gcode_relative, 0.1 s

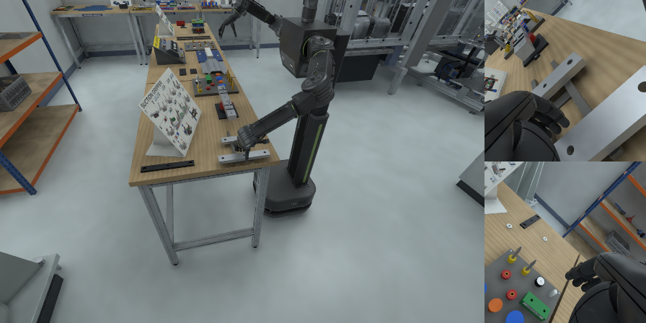R 360 -441 1210, 0 0 -100, 100 0 0, 81, tips 13 -10 103, 18 89 104, 3 89 105, -11 90 102, -24 88 86. L 449 386 914, 0 1 -100, 0 100 1, 58, tips 13 -3 105, 18 -73 105, 3 -74 105, -10 -75 102, -22 -69 93. Base. Camera 659 1154 1595, -19 -72 -67, -97 23 2

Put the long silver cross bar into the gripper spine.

T2 G91 G1 X0.0 Y0.0 Z0.0 A0.0 B0.0 C0.0 S49.3
T2 M100 (middle) 0.0 1.2 0.0
T2 M100 (ring) 0.0 1.2 0.0
